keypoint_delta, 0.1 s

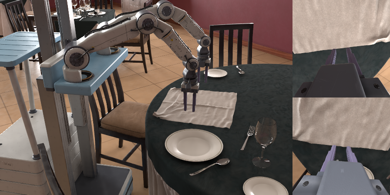R 189 765 1435, 0 100 0, 95 0 -32, 30. L 307 764 1786, 0 100 0, -95 0 32, 30. Camera 839, -2 44 90, 100 4 0

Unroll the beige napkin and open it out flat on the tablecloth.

R497547501500500500500500499 L497548501500500500500500499
